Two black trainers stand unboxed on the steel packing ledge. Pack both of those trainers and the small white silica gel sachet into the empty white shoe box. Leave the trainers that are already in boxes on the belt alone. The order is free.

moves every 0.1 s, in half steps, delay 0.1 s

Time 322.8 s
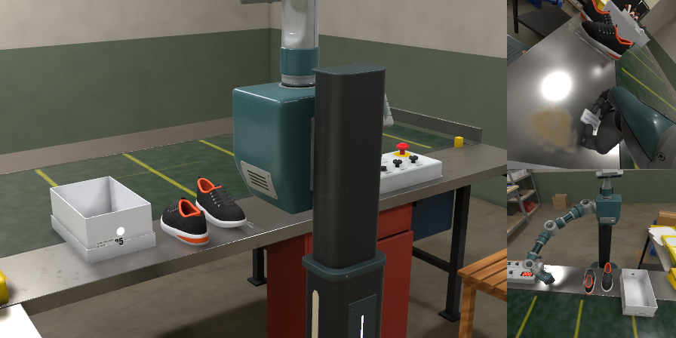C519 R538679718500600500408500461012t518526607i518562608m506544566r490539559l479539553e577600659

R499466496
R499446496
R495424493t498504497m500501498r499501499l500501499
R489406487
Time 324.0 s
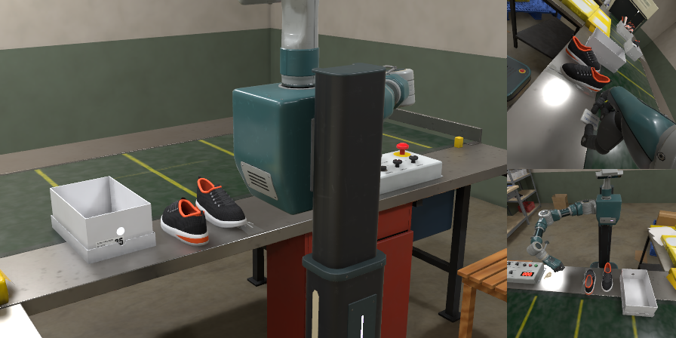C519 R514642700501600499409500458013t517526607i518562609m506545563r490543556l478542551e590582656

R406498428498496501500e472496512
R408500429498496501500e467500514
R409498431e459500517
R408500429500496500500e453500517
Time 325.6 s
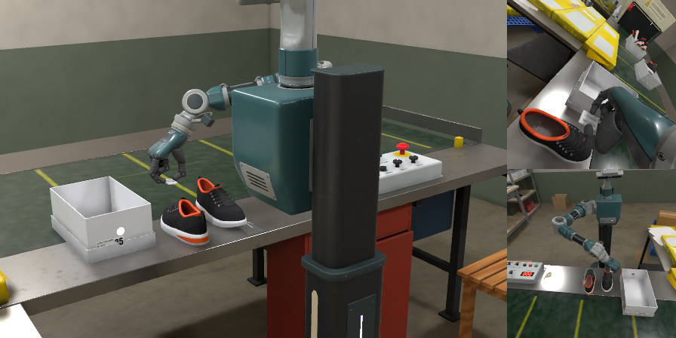C519 R437642643502600496415500448012t517525609i520561609m506545563r490543556l478542551e536578663

R411498430500496500500
R411500430
R411502430498496501500e405506460
R411502430
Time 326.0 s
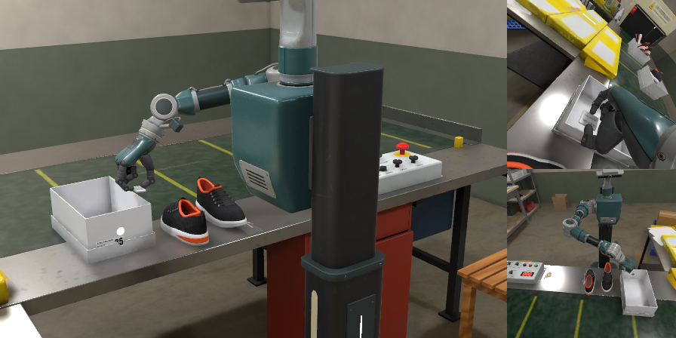C519 R419642629503600496416500446012t517525609i520561609m506545563r490543556l478542551e516579656

R425508440500498500500
R451518458
R475518479
R491508493501500502500
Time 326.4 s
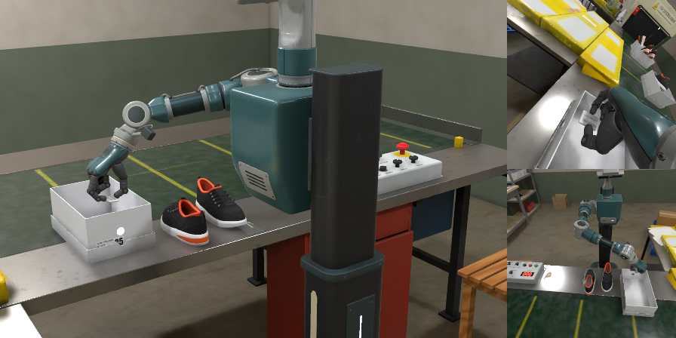C519 R407645620504600496417501445012t517525609i520561609m506545563r490543556l478542551e504582649

hold
hold
hold
Rt498508494i501487493
hold
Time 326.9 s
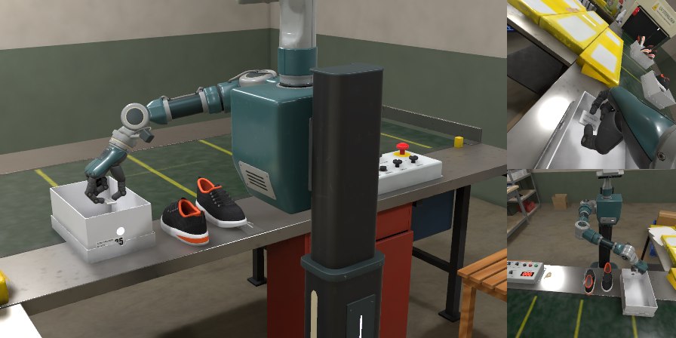C519 R407645620503600496417500445012t517525609i520561609m506545563r490543556l478542551e504582649

R503500497
hold
hold
hold
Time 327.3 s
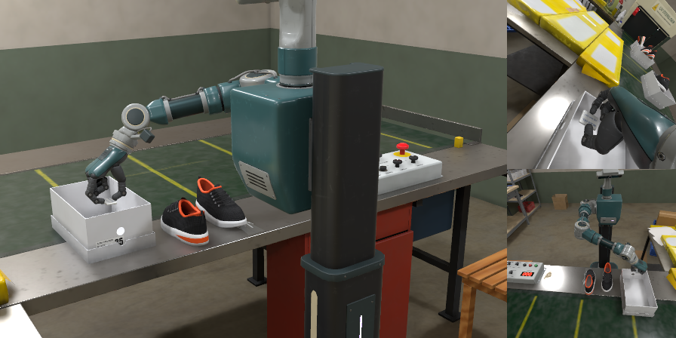C519 R408645620503600496417500445012t517526609i519561610m506545563r490543556l478542551e504582649

R502524499
R502550499
R502576499e492544490
R500584500e491550486
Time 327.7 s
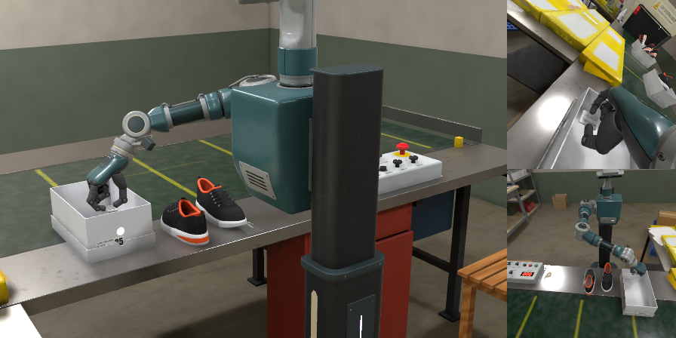C519 R408654620503600495417500445012t517526609i519561610m506545563r490543556l478542551e504587648

R502590499e492556484
R501586497e491556482
R502568495
R501548496
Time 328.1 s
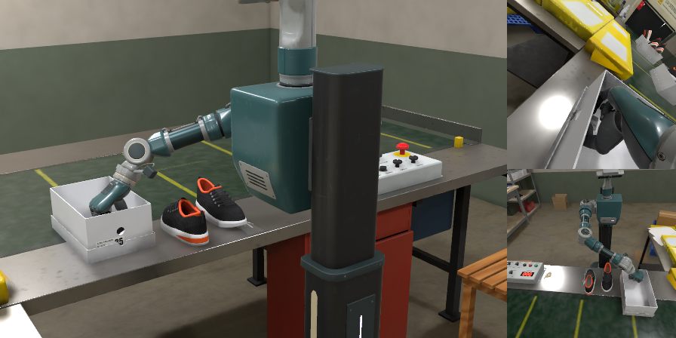C519 R408671620503600495417500445012t517526609i519561610m506545563r490543556l478542551e503598645

R499528498e500534487
R499520496e500532489
R501512496
hold
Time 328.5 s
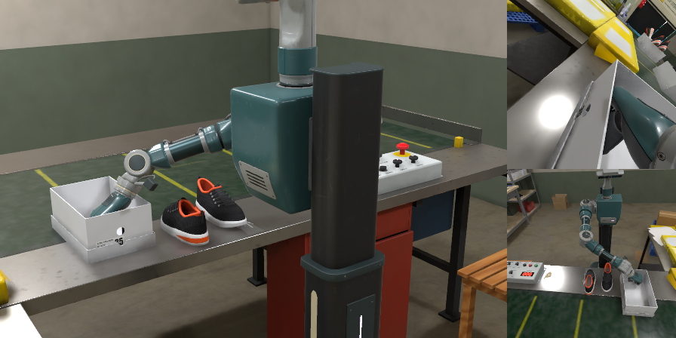C519 R408676620503600495417500445012t517526608i519561610m506545563r490543556l478542551e503603643

hold
R499498498t499505496i501489494
R502496499t500502499i500496498e501510497
R502494499t500499500i500501500e504514499
Rt500498500e504512499
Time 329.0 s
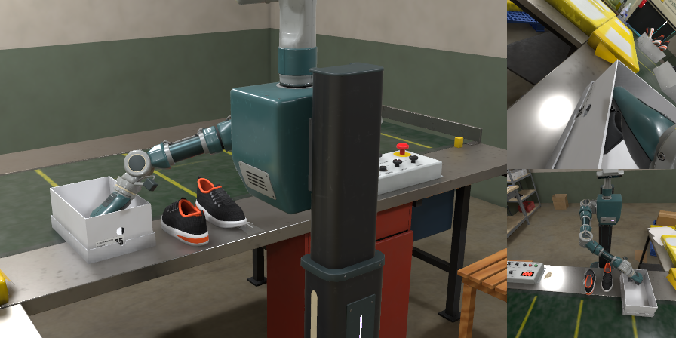C519 R408675620503600495417500445012t517526609i519562610m506545563r490543556l478542551e503604643

R499494498t500497500i500502500
R499490498t500496499i500505499m500500502r500499501l500499501
R500474500t499493500i498511498m500499506r500499502
R503452503t500496499i498509498m500498507r500498506l500499504
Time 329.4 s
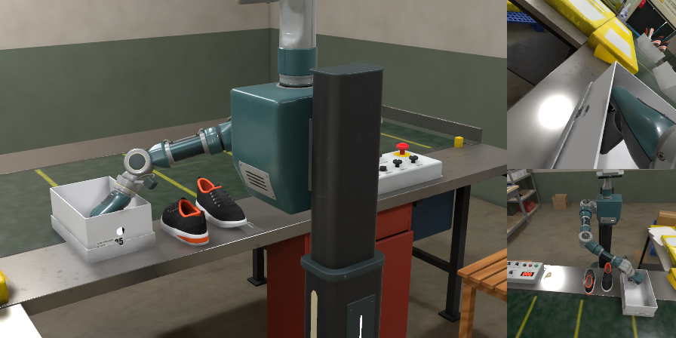C519 R408673620503600496417500445019t517522608i519567609m506544565r490542557l478541551e504603644

R503426508t500500499i498505499m500499507r500499504l501497505
R502410510t500503498m500500506r500498507l501498506
R499400509r500499505l501499504e504446516
R499402509l500501503e503444514
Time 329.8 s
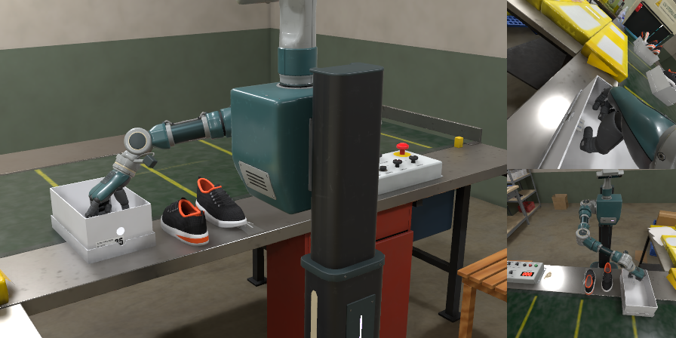C519 R408656622503600496417500445021t517522607i517572608m506543573r490540564l479539557e505594648

R501410508m500500501r500500502l500500502e500450511
R503428508e503464508
R503456503
hold
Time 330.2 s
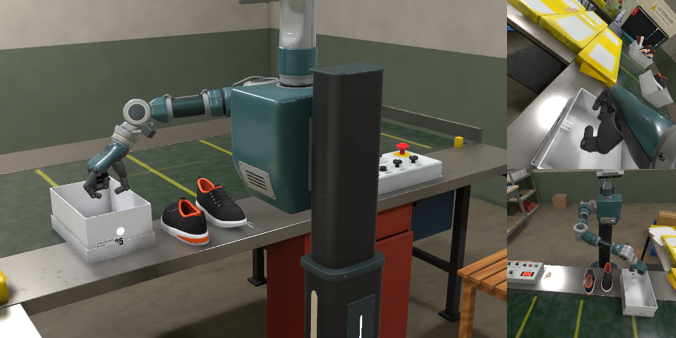C519 R408641624503600496417500445020t516522606i517572608m506543574r490540566l479539559e506586650

hold
R499500498
hold
Rt501498504i499503505m500500504r500500501
Rt501489513i499514514m499503520r500499514l501499504
Rt501477517i501526516m498523542r498511539l501501526
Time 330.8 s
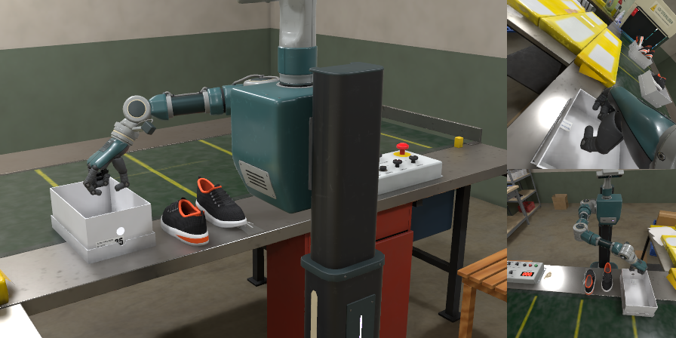C519 R408641624503600496417500445022t517521608i517574611m506543576r490540566l479539559e506586650

Rt500470513i503529510m498555546r497540554l497524546
Rt500476505i505518503m499553531r496565541l492558540
Rt498487500m500538510r499550518l492561519
Rt498495499i502501500m500519500r501527501l496540500
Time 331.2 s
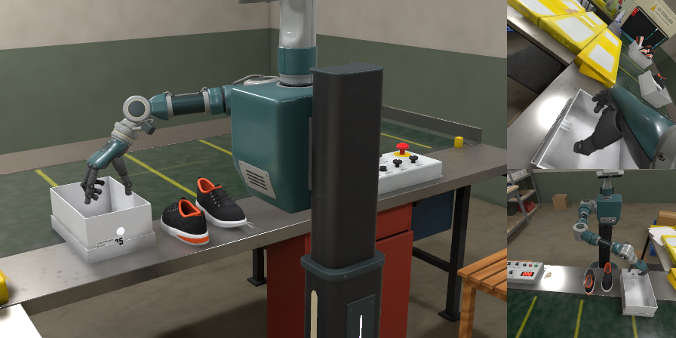C519 R408641624503600496417500445094t517490624i520605624m504594626r487587624l474574609e506586650

Rm500509499r501512498l500515495
R504500499t499503501i500496501m500497499r500501499l501491503
R522500503500498500500t499509501i500490501m500489499r500493499
R545500507t500514501i500488501m500488500r500490499l500488503
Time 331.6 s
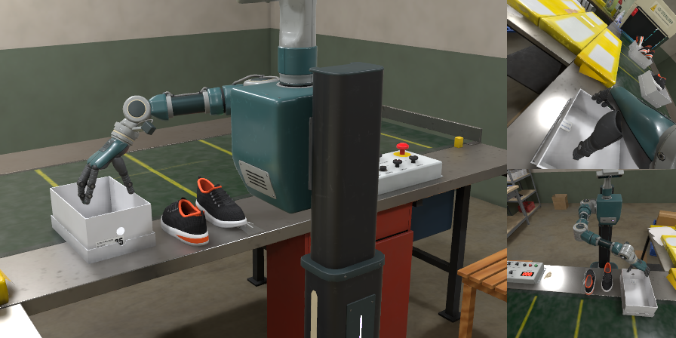C519 R408641624503600496417500445096t515489623i521603625m504602625r488602622l473593608e508586651

R569498515503496501500t500513500i500489500m500488500r500489500l499491500
R584498521503496503500t500511500i500489500m500487501r500488500l499494499e576494540
R594500524503496501500t500512500i500489500m500488500r500488500e586492539
R595502523503494501500t500513500i500489500m500488500r500488500l500494499e589496534
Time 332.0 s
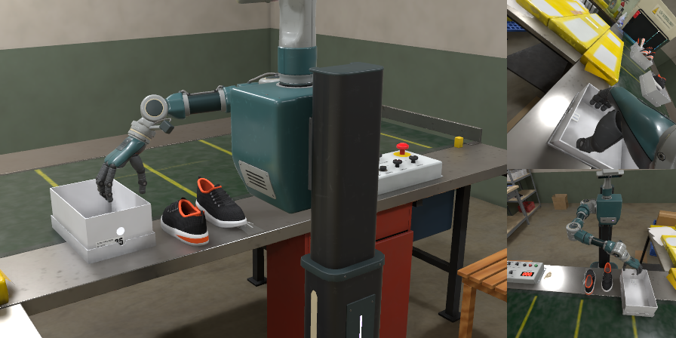C519 R423641628502600497418500443066t515505624i521587626m504586626r488587622l473579610e523585659

R595502523503494501500t500511500i500489500m500488500r500488500l500490500e589500528
R593506522503494501500t500510500i500489500m500488500r500488500l500494500e588504521
R588510521t500510500i500488500m500490500r500489500l500496500e588506515
R581520518502496499500t500510500i500494500r500495500l500498500e576510509
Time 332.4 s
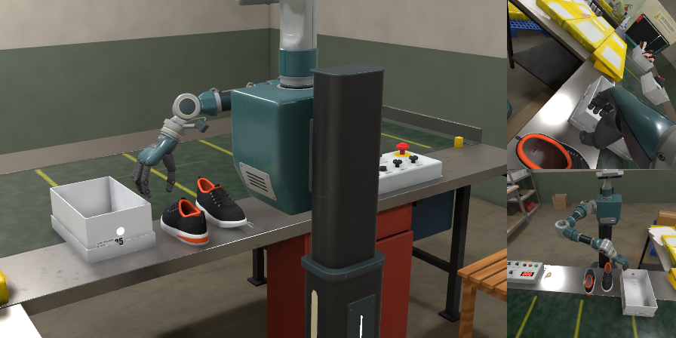C519 R442642633500600499420499440039t515519624i521574626m504571626r488572622l472571609e542585664

R557530511t500503500i500495500m500497500r500496500
R531536504t500504500
R508524499500498500500t500502499i500496499m500498499
Rt500508498i500494498m500497499
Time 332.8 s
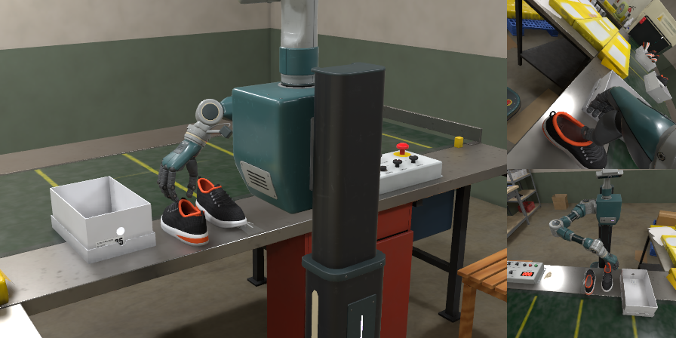C519 R453648636500600500421500438027t515525625i521567626m504567625r488567622l472569609e550588664

Rt500501500i501500500m499500500
Ri500502501m500501501
R501502497i500503501
R501516497
